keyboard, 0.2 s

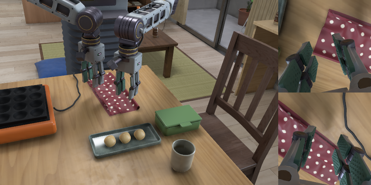R -150 501 868, 0 100 2, -78 -1 62, 44. L -17 500 796, 0 100 0, -89 0 46, 40. Camera 589, 3 54 84, 100 -5 0

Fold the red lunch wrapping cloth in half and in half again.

R> d12 f1 s28 e14 L> d13 w4 e12
